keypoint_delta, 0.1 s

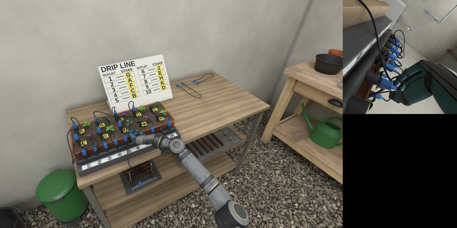R -169 588 599, -56 10 82, -81 -28 -52, 10, tips 13 27 105, 18 49 105, 3 49 105. Base. Camera 1544, 0 63 78, 100 0 0

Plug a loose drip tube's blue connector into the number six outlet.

R500500500496499498504501502t500503499i500497499m500499500 B500500500
